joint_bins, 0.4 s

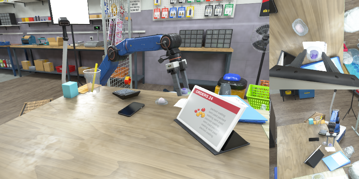R joints 72 42 41 1 76 -5, 589 -1013 64, 13 -32 -94, 92 39 -1, 69. Camera 19 -1707 387, 36 87 -33, 92 -39 -2

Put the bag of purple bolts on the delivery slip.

125 133 119 127 131 131 119
